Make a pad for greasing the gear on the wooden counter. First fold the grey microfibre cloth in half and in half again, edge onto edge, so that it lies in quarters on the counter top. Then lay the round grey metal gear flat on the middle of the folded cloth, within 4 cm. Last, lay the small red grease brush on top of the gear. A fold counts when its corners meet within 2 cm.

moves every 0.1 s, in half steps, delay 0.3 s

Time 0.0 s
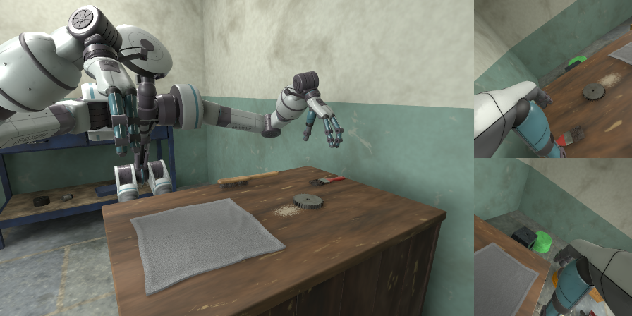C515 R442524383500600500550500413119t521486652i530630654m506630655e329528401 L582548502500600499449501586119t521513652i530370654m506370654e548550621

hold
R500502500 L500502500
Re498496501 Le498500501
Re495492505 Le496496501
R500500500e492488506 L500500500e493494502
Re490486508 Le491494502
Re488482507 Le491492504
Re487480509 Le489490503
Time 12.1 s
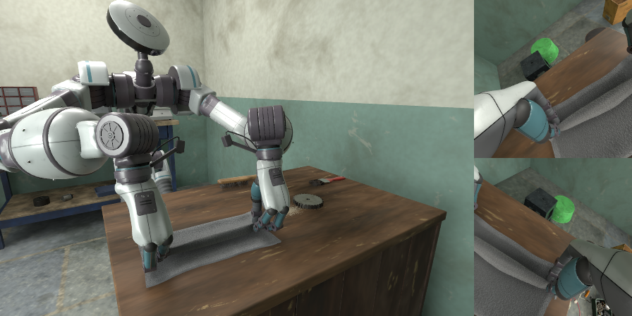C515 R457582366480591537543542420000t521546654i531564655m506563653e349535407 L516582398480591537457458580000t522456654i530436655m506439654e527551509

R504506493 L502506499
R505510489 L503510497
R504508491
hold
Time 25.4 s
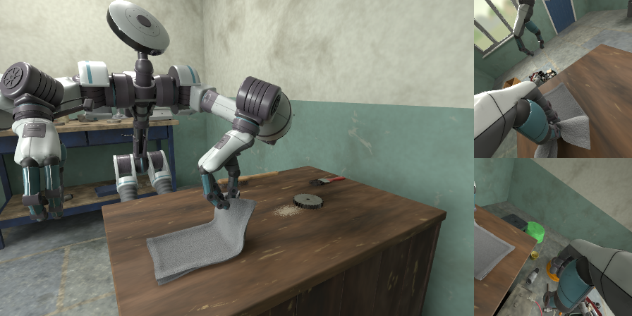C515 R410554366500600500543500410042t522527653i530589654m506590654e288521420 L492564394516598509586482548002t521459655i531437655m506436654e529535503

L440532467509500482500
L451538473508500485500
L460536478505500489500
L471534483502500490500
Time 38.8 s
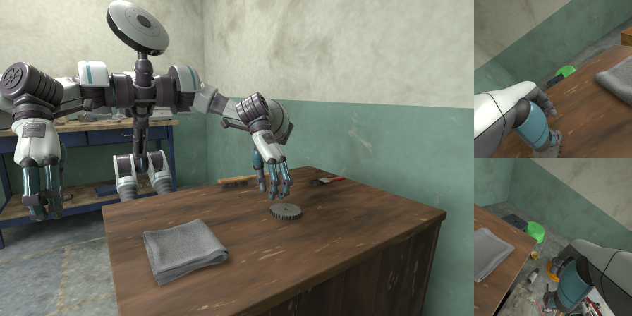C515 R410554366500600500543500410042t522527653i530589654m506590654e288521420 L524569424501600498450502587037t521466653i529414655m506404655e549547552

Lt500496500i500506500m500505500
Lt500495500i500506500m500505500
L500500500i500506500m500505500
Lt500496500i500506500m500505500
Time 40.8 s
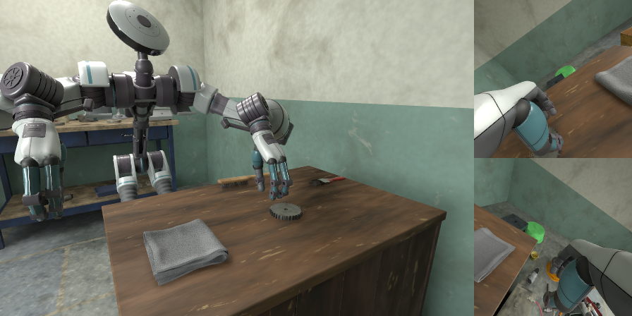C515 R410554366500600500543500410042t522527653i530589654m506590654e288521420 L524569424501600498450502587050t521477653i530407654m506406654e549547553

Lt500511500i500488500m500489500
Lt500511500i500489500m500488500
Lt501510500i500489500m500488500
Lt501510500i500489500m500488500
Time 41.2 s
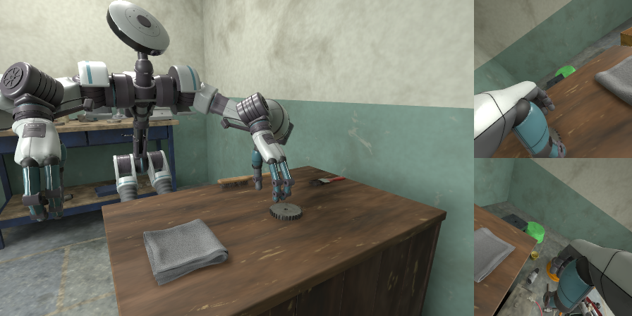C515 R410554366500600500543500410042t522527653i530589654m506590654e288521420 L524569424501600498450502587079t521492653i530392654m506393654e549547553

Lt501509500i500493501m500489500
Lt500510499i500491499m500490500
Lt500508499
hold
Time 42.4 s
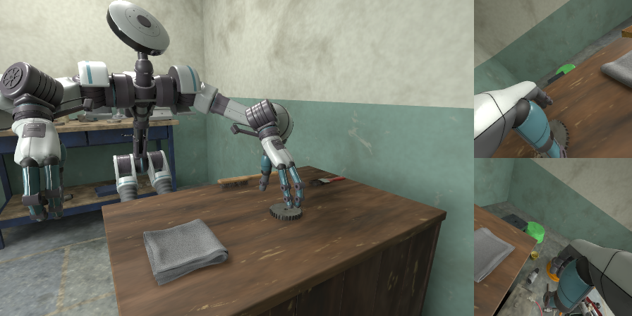C515 R410554366500600500543500410042t522527653i530589654m506590654e288521420 L533575429501600498450502587119t522514652i530373654m506370655e550547560

L505536503
L500528500
L498524500
L500514500
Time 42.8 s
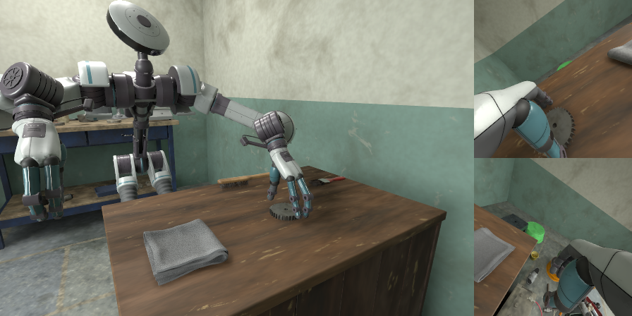C515 R410554366500600500543500410042t522527653i530589654m506590654e288521420 L539585433501600499449502586119t522514652i530373654m506370655e550548568

hold
Lt499501500
hold
Lt499494501i500501500m500502500
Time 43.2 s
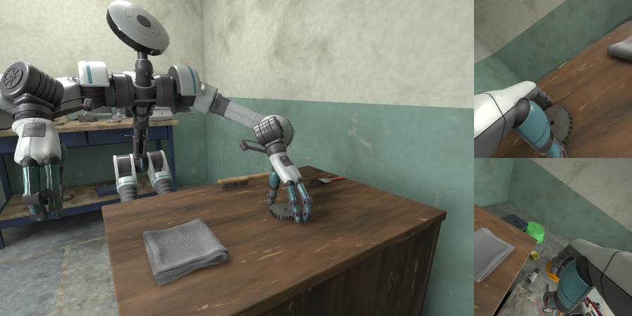C515 R410554366500600500543500410042t522527653i530589654m506590654e288521420 L539588433502600498449503586119t522514651i530373654m506370654e550549569

Li500504500m500505500
Lt500495501i500503500m500506500
Lt500494501
Lt500491502m500507501
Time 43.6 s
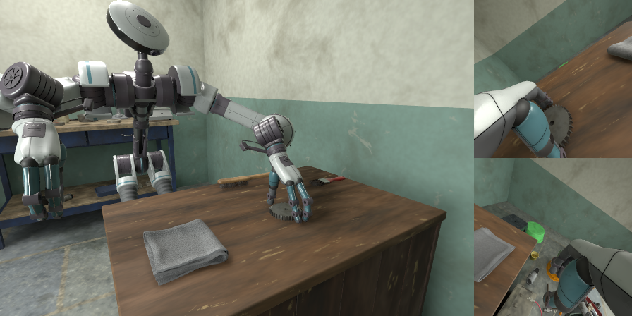C515 R410554366500600500543500410042t522527653i530589654m506590654e288521420 L539588433502600498449503586119t521513652i530375655m506370654e550550569

Lt500491501m500507501
Lt501491501i500492498
Lm500506501
Lt501492501m500506500
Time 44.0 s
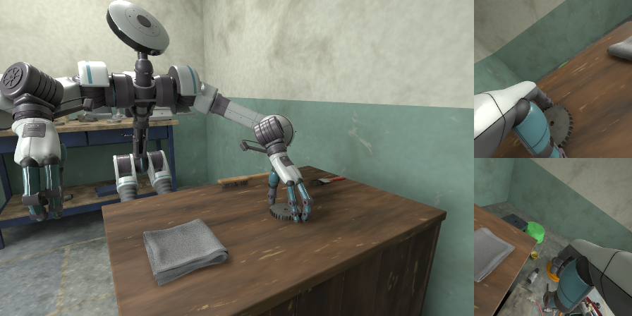C515 R410554366500600500543500410042t522527653i530589654m506590654e288521420 L539588433502600498450503586112t521509652i529380656m506374654e550549569

Lt501492501
Lt500492501
Lt500492501m500506501
Lt500492501m500506501
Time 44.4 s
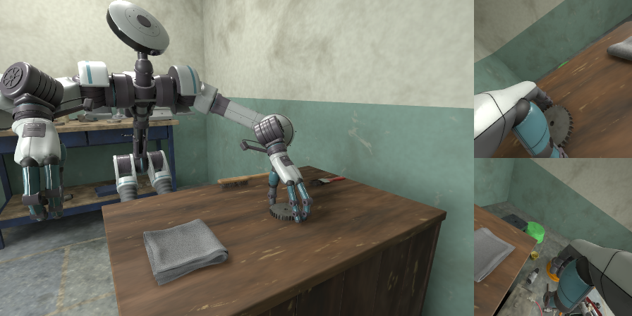C515 R410554366500600500543500410042t522527653i530589654m506590654e288521420 L539588433501600498450502586110t521505652i529373655m506378654e550549569

Lm500506501
Lt500493501
Lt501493501m500506501
Lm500505500
Lm500505500
Lm500501500
hold
Lt500498501
Lt501486501i500507502m500505500
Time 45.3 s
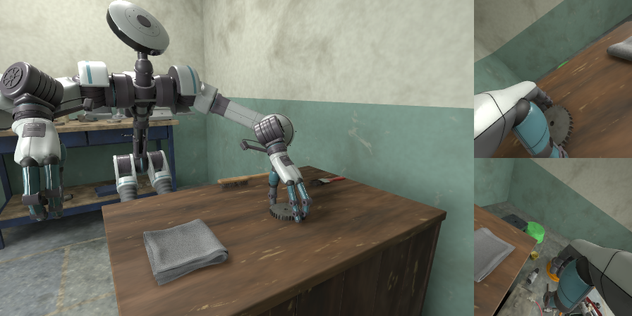C515 R410554366500600500543500410042t522527653i530589654m506590654e288521420 L539588433501600499450502586104t521502653i529373655m506382654e550549568

Lt501474500i500515503m500510500
Lt502464499i500521504m500513500
hold
Lt502467498i500514502m500512500
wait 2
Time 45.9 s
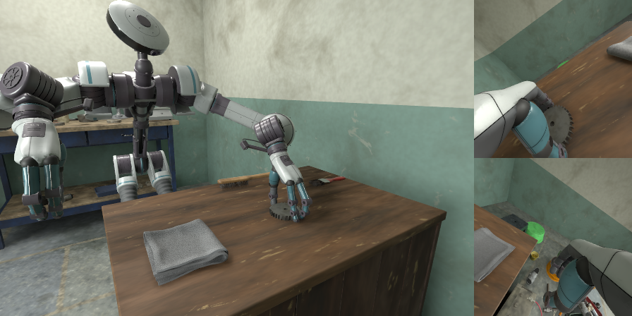C515 R410554366500600500543500410042t522527653i530589654m506590654e288521420 L539588433501600499450501586092t521496654i529383657m506384654e550549568

L500504500
L500494500
L497482497
L495468495
L491458494
L491454494
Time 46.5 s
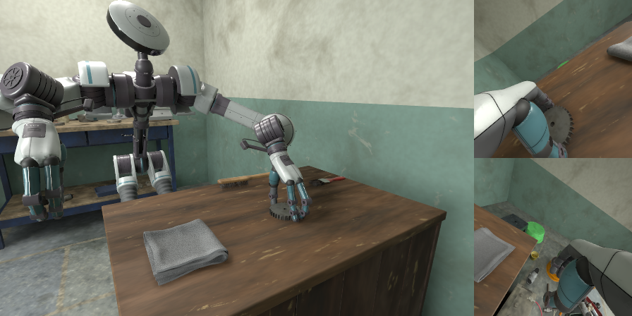C515 R410554366500600500543500410042t522527653i530589654m506590654e288521420 L539587433501600499449501586091t521496654i530384657m505385655e550549568

L493468496
hold
hold
hold
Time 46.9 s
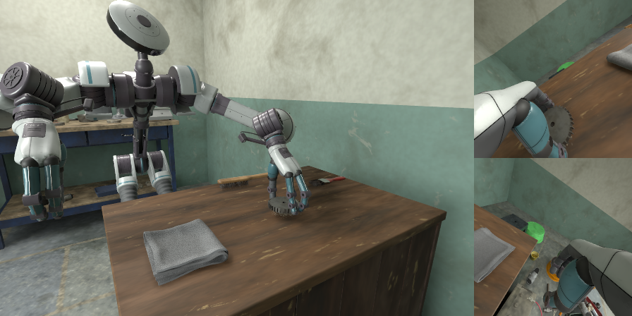C515 R410554366500600500543500410042t522527653i530589654m506590654e288521420 L537580431501600498449502586091t521496654i530384657m505386655e550548566

L474488481500502500500
L448482462500504500500e492506449
L427478447500504500500e487510429
R498500500 L423478444500504500500e484510424
L420480441500506500500e479512419
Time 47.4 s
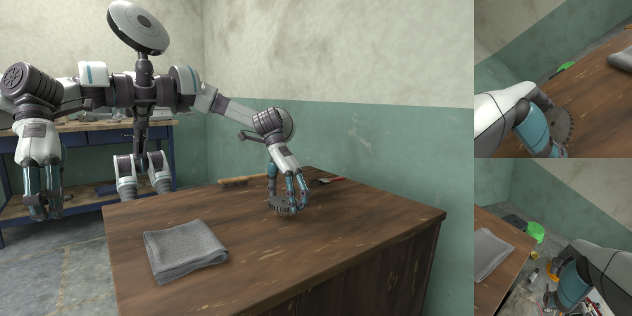C515 R410554366500600500543500410042t522527653i530589654m506590654e288521420 L536580430501600499450502586091t521496654i530384657m505386655e550548564

L422482441e475510418
L422486441500504500500e471512419
L419490443500506500500e468510420
R500502500 L419494443498506500500e467510424
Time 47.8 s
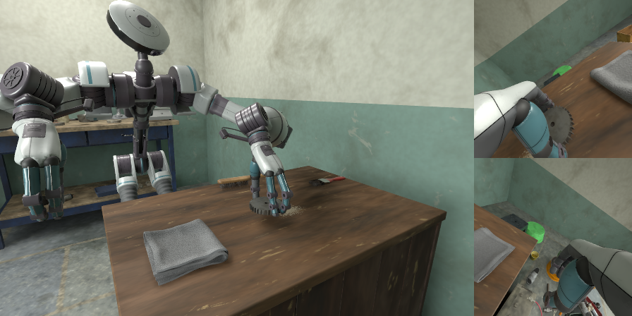C515 R410554366500600500543500410042t522527653i530589654m506590654e288521420 L520577419501600499453501588091t521496654i530384657m505386655e546550549

L419492443498504500500e463508425
L419496443498504500500e461506424
L420492441498506500500t502466498i498512501m502511499e457504423
L422494441e457502425
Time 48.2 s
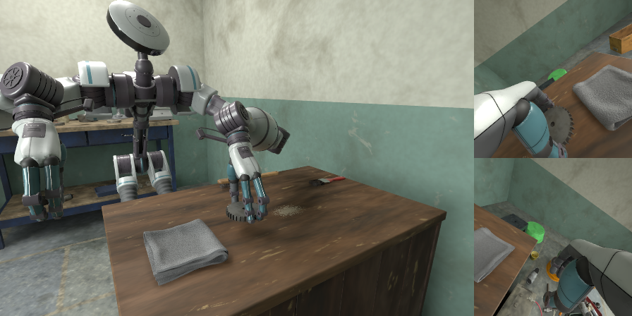C515 R410554366500600500543500410042t522527653i530589654m506590654e288521420 L504575407500600499456501590091t521496654i530384657m505386655e540553533

L422494441500504500500e454500427
L421496443500504500500e453498431
L425496446498506500500e452498436
L438504458e460502453
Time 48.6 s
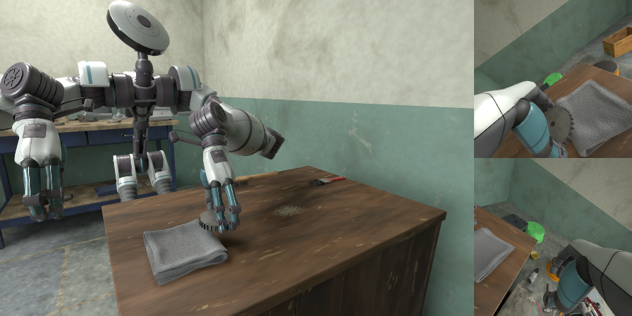C515 R410554366500600500543500410042t522527653i530589654m506590654e288521420 L488575395501600498459502591091t521496654i530384657m506386655e531554517

L458518471e470508470
L479528486500502500500e484514490
L493528496e493514502
L502526500e498514510
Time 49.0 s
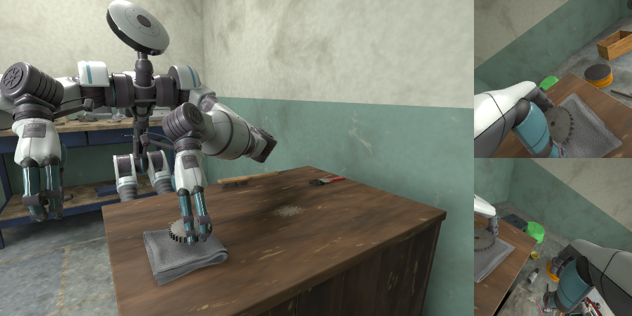C515 R410554366500600500543500410042t522527653i530589654m506590654e288521420 L473576384501600499462502592091t521496654i530384657m506386655e521554504

L501522502t502467498i500513501m500511499e500512510
L500510502e500506506
Le501502502
R500500500
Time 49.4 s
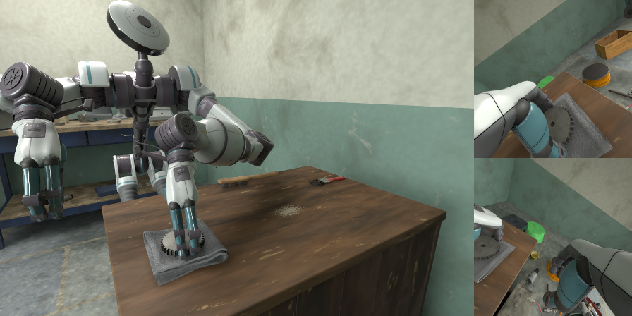C515 R410554366500600500543500410042t522527653i530589654m506590654e288521420 L470583382501600499462501593091t521496654i530384657m506386655e519557503

hold
L502508500i499510501
L502506500t501479501i499504501m501505500
Lt501501502i499495499m501493501
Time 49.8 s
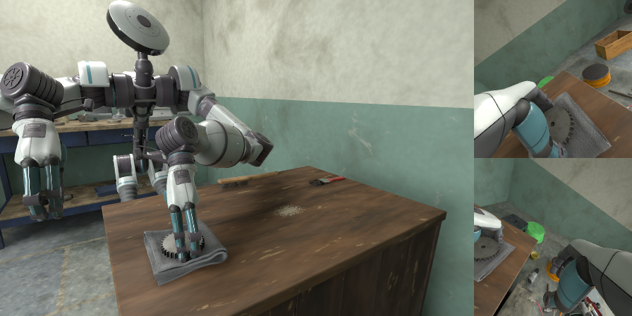C515 R410554366500600500543500410042t522527653i530589654m506590654e288521420 L470584382501600498462502593091t521496654i530384657m505386655e519557504

Lt501514500i500488497m501486500
Lt501516498i500487496m500485499
Lt500520495i500488496m500486498
Lt500516495i500491497m500490499
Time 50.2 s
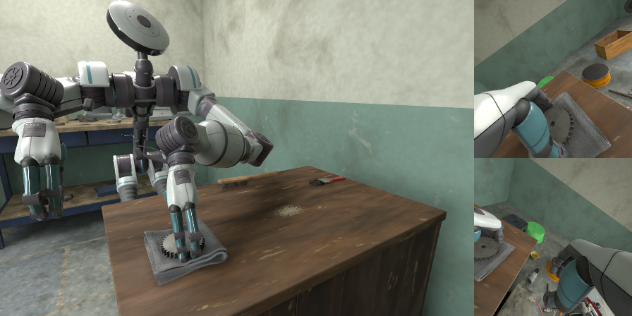C515 R410554366500600500543500410042t522527653i530589654m506590654e288521420 L470584383501600498462502593093t521496654i530382657m505384655e519557504

Lt500513495i500492497m500497500
Lm500502501
Li500501500
Lt500499500i500502501m500503500
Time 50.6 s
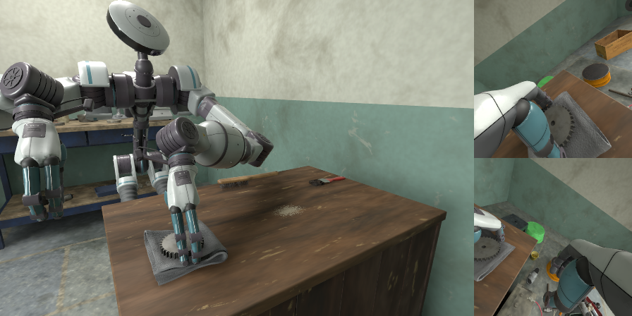C515 R410554366500600500543500410042t522527653i530589654m506590654e288521420 L470584382501600499462502593119t521514652i530371654m506367654e519557504

Lt500495503
Lt500493503
hold
Lt500496502i500499500
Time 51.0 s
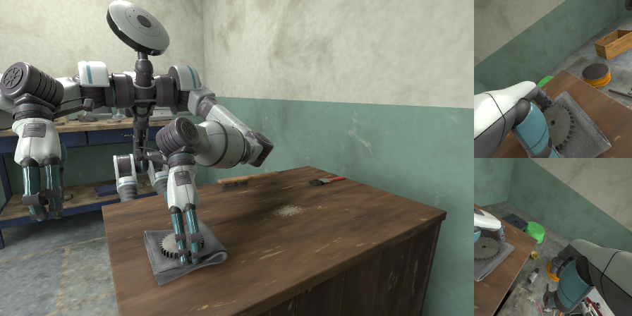C515 R410554366500600500543500410042t522527653i530589654m506590654e288521420 L470584382501600499462502593119t522521649i530371654m506369655e519558504

Lt500497501
hold
hold
Lt500498501
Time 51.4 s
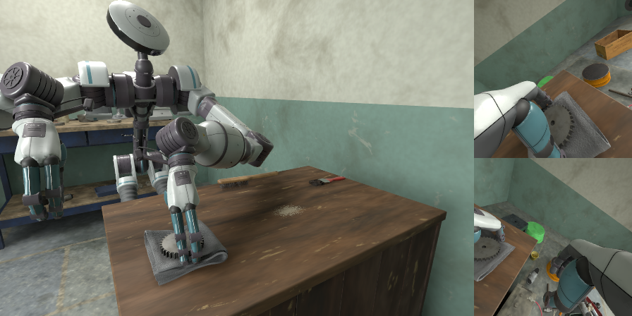C515 R410554366500600500543500410042t522527653i530589654m506590654e288521420 L470584383501600499462502593119t522515651i530371654m506369654e519558504

L500500500
hold
L500498500
Lt499500500
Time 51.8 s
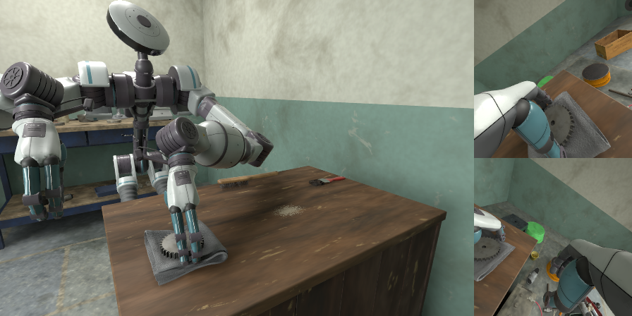C515 R410554366500600500543500410042t522527653i530589654m506590654e288521420 L470584383501600499462502593119t522513652i530370653m506369654e519558504

L500498500
hold
L500498500
L500498500
L500498500
L500496500t500501500
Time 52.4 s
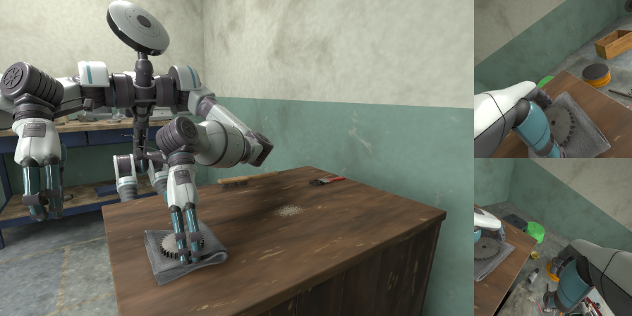C515 R410554366500600500543500410042t522527653i530589654m506590654e288521420 L470584383501600499462502593119t521513652i530370653m506369654e519557504

L500480500
L500462500
L503452503
L508454508e513476497
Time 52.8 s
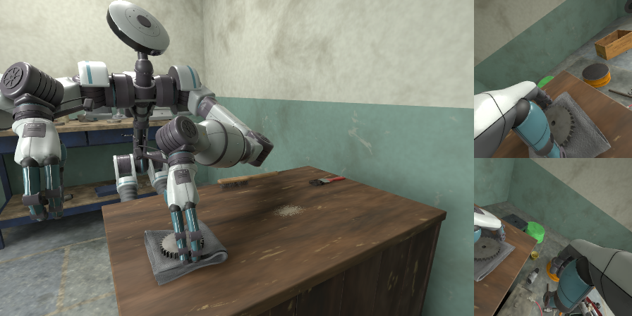C515 R410554366500600500543500410042t522527653i530589654m506590654e288521420 L470583383501600499462502593119t521513652i530370653m506369654e519557504

L512462511e516478502
L512468511
L507482506
hold
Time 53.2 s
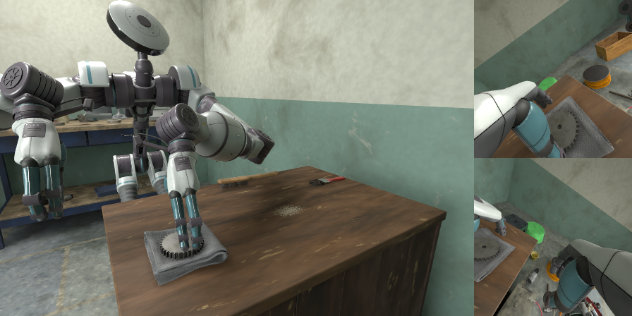C515 R410554366500600500543500410042t522527653i530589654m506590654e288521420 L471575383501600498462502593119t521514652i530370653m506369654e520554503

hold
hold
hold
hold
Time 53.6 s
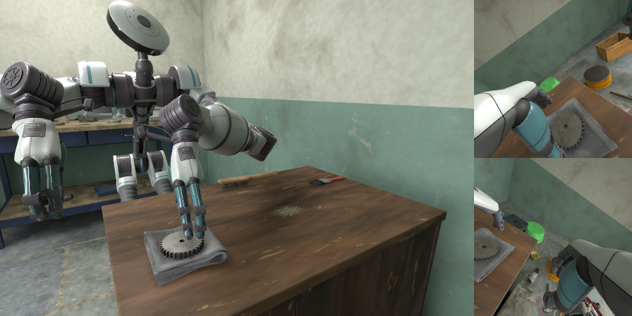C515 R410554366500600500543500410042t522527653i530589654m506590654e288521420 L472571385501600498462502593119t521514652i530370653m506369654e522551503

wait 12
Li498500500m500516500
Li495500500m500547489
Li493501499m501569461
Li494501499m503558442
Lm502530451
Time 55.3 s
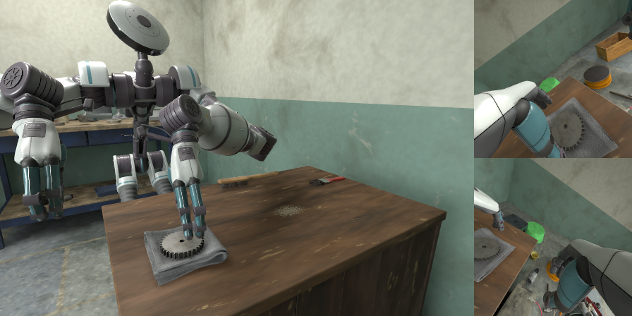C515 R410554366500600500543500410042t522527653i530589654m506590654e288521420 L472571385501600499462502593119t521514652i529370653m506378654e522551503

Li498499500
hold
Lm500500498
hold
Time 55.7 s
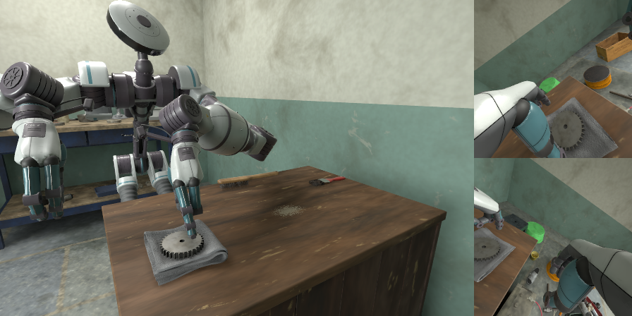C515 R410554366500600500543500410042t522527653i530589654m506590654e288521420 L472571385501600499462502593086t521514652i522371652m508445597e522551503

L506500508t500493501i500503501
L523502522t500489502i500506502
L544504540500498500500t500487501i500509502
L566506560t500488500i500510501
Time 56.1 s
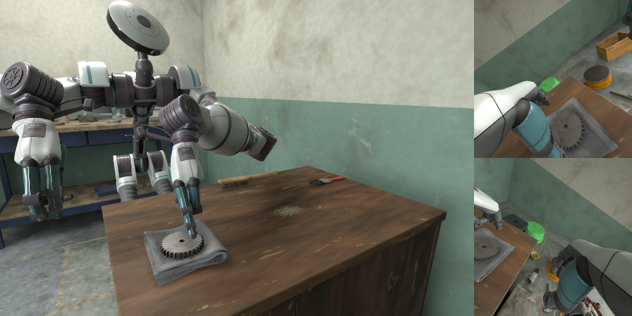C515 R410554366500600500543500410042t522527653i530589654m506590654e288521420 L472571385501600499462502593086t521514652i521370653m508445593e522551503

L575506572t500489500i500511500e556502582
L582506576t500490500i500510500e558496591
L582504576502498500500t500491499i500510500e553494592
L580506576t501490494i500510498e549496595
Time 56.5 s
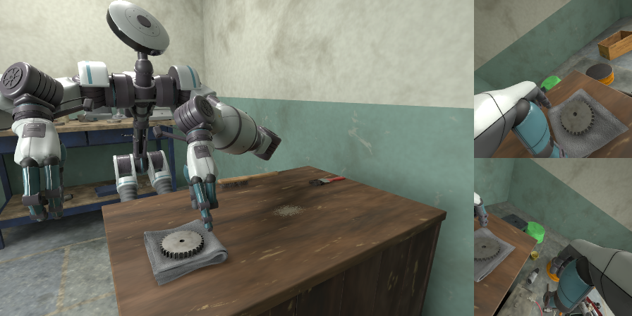C515 R410554366500600500543500410042t522527653i530589654m506590654e288521420 L482571394501600498461502592064t522498653i522382655m508445593e527553511

L580510576t502489486i500511493e544494596
L583506574t502489482i501510487e542490597
L580506576501498502500i502509484e537486598
L580506576t501494492i503509487e535482601
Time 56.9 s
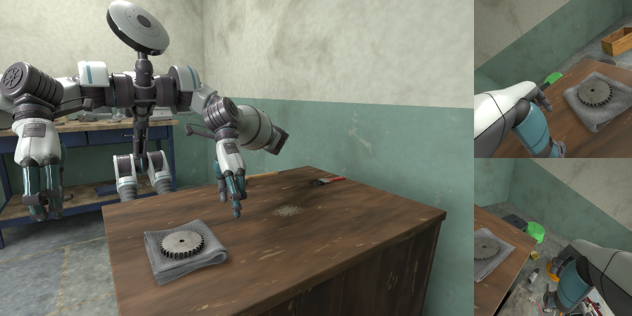C515 R410554366500600500543500410042t522527653i530589654m506590654e288521420 L499573409501600498461502592045t522485650i522395654m508445593e539552530

L580506576t500494497i499499503e531478600
L580506576t501489497i500504505m500500497e526476601
L580508576502498500500t500501499i501501497m500501500e522472600
L583506574t500501500i501502492e519466599
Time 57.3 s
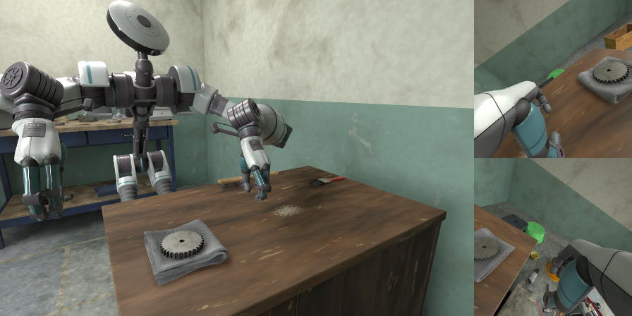C515 R410554366500600500543500410042t522527653i530589654m506590654e288521420 L516574425500600499460501592028t524475634i524408637m508445593e547550551

L582508576i501499494m500500501e514464600
L582506576500498500500i500502499e510460599
L580508576t500494499i501506498m500500498e507456597
L580508576t500500501i500501499m500500501
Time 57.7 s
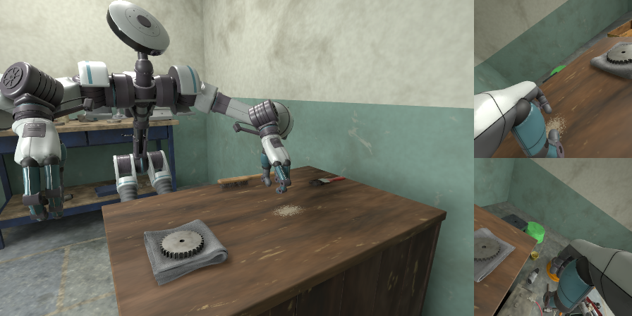C515 R410554366500600500543500410042t522527653i530589654m506590654e288521420 L533575440500600499459501591024t524472633i525409636m508446593e552544572

L583506574502498500500t500501500i500501500m500500501
L582506576i500499501
L580506576
L580508576
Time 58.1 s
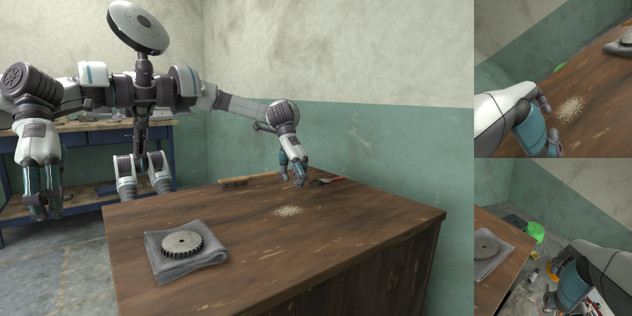C515 R410554366500600500543500410042t522527653i530589654m506590654e288521420 L550577456501600499459501591021t524470633i525412634m508446592e554535592

L580508576500498502500
L583506574
L583506574
L580508576502498500500
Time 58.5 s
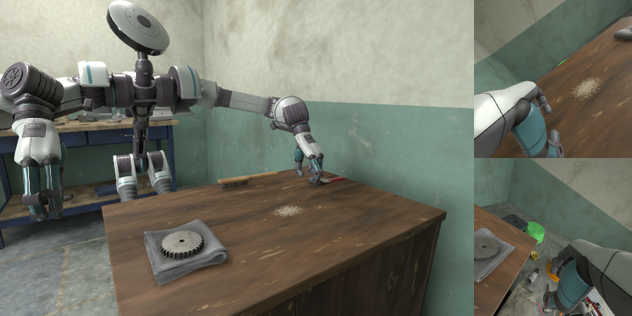C515 R410554366500600500543500410042t522527653i530589654m506590654e288521420 L566578471501600499458501591023t524472633i525412635m508446593e553525609

L580508576
L579506573
L573506570500498500500
L564506559
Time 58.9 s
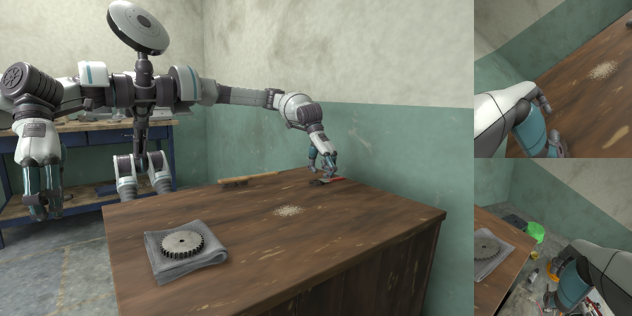C515 R410554366500600500543500410042t522527653i530589654m506590654e288521420 L583579486500600500457500590024t524472633i525412635m508446593e550513621

L552506548
L538502536
L527502525
hold
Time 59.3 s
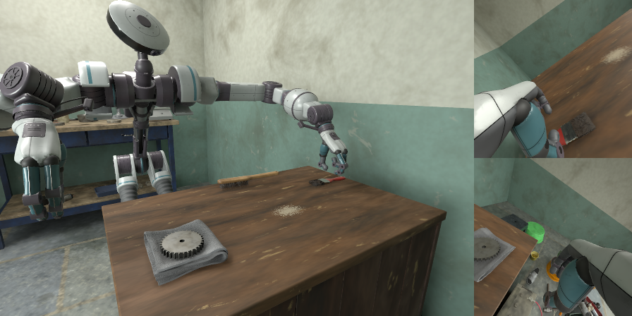C515 R410554366500600500543500410042t522527653i530589654m506590654e288521420 L598580500500600500456500590024t524472633i525412635m508446593e548504628

hold
hold
L497524503
L496548507
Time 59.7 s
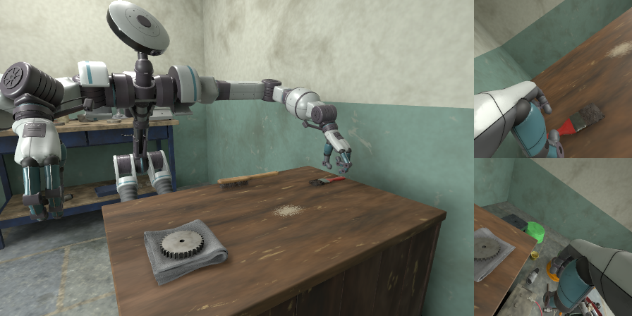C515 R410554366500600500543500410042t522527653i530589654m506590654e288521420 L603581504500600500456500590024t524472633i525412635m508446593e547501629

L496556509
L499544506
L499532504
L498524500
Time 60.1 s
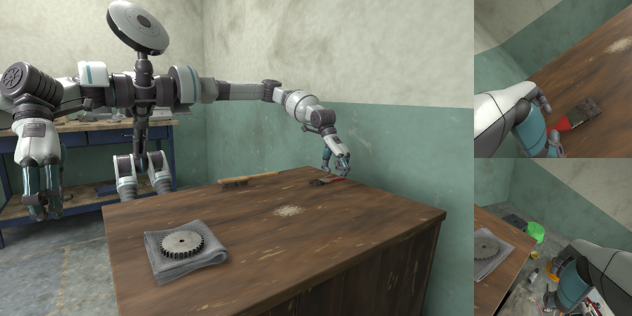C515 R410554366500600500543500410042t522527653i530589654m506590654e288521420 L602587505500600500456500590024t524472633i525412635m508446593e547502629

L498514500
hold
Li499499501
hold
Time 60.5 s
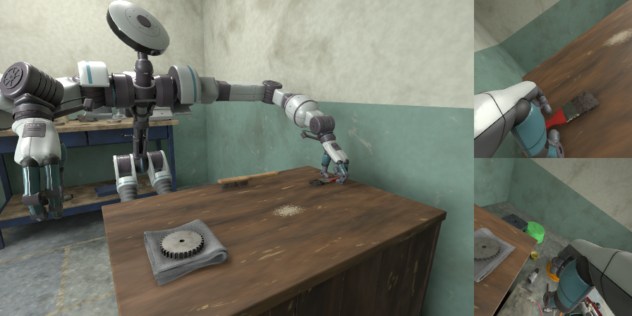C515 R410554366500600500543500410042t522527653i530589654m506590654e288521420 L602592505500600499456501590023t524472633i525413634m508446593e547503629

Lt500499500i500500501
Lt500495500i500504501
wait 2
Lt500497500i500504501
hold
